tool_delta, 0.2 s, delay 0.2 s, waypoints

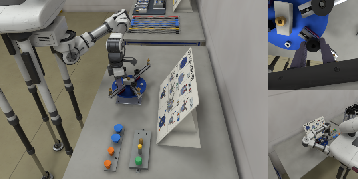R -113 687 879, 0 100 0, 26 0 -97, 29. Base. Camera 820, -3 63 77, 100 5 0

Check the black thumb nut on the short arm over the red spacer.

R500500500500500509471 B500500500
